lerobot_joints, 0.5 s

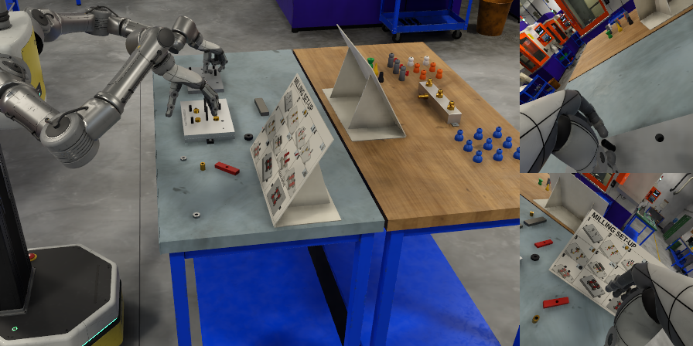R joints 56 74 -25 111 -109 90 -138, 580 -300 261, 0 0 -100, 100 0 0, 104, tips 9 -10 133, 25 112 135, 7 113 135, -11 113 131. L joints 41 67 -48 93 40 -60 62, 722 483 30, 5 2 -100, -94 -34 -5, 10, tips 17 -32 122, 18 -70 124, 6 -47 80, -10 -43 71. Torso joints 705. Base. Camera 514 -1835 1035, 14 83 -54, 99 -17 0
{"right_j1.pos": 56.1, "right_j2.pos": 74.1, "right_j3.pos": -24.7, "right_j4.pos": 110.7, "right_j5.pos": -109.1, "right_j6.pos": 90.4, "right_j7.pos": -137.7, "right_grip.pos": 100, "right_thumb_x.pos": 8.8, "right_thumb_y.pos": -9.9, "right_thumb_z.pos": 133.1, "right_index_x.pos": 24.9, "right_index_y.pos": 112.2, "right_index_z.pos": 134.9, "right_middle_x.pos": 6.5, "right_middle_y.pos": 112.7, "right_middle_z.pos": 135.3, "right_ring_x.pos": -11.4, "right_ring_y.pos": 113.1, "right_ring_z.pos": 131.3, "left_j1.pos": 40.8, "left_j2.pos": 66.8, "left_j3.pos": -47.9, "left_j4.pos": 93.4, "left_j5.pos": 40.3, "left_j6.pos": -60.3, "left_j7.pos": 62.3, "left_grip.pos": 10, "left_thumb_x.pos": 16.6, "left_thumb_y.pos": -31.8, "left_thumb_z.pos": 122.3, "left_index_x.pos": 18.1, "left_index_y.pos": -70.3, "left_index_z.pos": 123.9, "left_middle_x.pos": 6.5, "left_middle_y.pos": -46.5, "left_middle_z.pos": 79.7, "left_ring_x.pos": -10.4, "left_ring_y.pos": -43.1, "left_ring_z.pos": 70.8, "t1.pos": 705.1, "forward.pos": 0.0, "left.pos": 0.0, "turn_left.pos": 0.0}

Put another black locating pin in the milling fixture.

{"right_j1.pos": 56.1, "right_j2.pos": 74.1, "right_j3.pos": -24.7, "right_j4.pos": 110.7, "right_j5.pos": -109.1, "right_j6.pos": 90.4, "right_j7.pos": -137.7, "right_grip.pos": 100, "right_thumb_x.pos": 8.8, "right_thumb_y.pos": -9.9, "right_thumb_z.pos": 133.1, "right_index_x.pos": 24.9, "right_index_y.pos": 112.2, "right_index_z.pos": 134.9, "right_middle_x.pos": 6.5, "right_middle_y.pos": 112.7, "right_middle_z.pos": 135.4, "right_ring_x.pos": -11.4, "right_ring_y.pos": 113.0, "right_ring_z.pos": 131.4, "left_j1.pos": 40.8, "left_j2.pos": 66.7, "left_j3.pos": -48.0, "left_j4.pos": 93.5, "left_j5.pos": 40.2, "left_j6.pos": -60.5, "left_j7.pos": 62.4, "left_grip.pos": 7, "left_thumb_x.pos": 16.6, "left_thumb_y.pos": -35.8, "left_thumb_z.pos": 122.3, "left_index_x.pos": 18.1, "left_index_y.pos": -66.3, "left_index_z.pos": 123.9, "left_middle_x.pos": 6.2, "left_middle_y.pos": -46.9, "left_middle_z.pos": 79.4, "left_ring_x.pos": -10.4, "left_ring_y.pos": -43.2, "left_ring_z.pos": 70.4, "t1.pos": 705.1, "forward.pos": 0.0, "left.pos": 0.0, "turn_left.pos": 0.0}
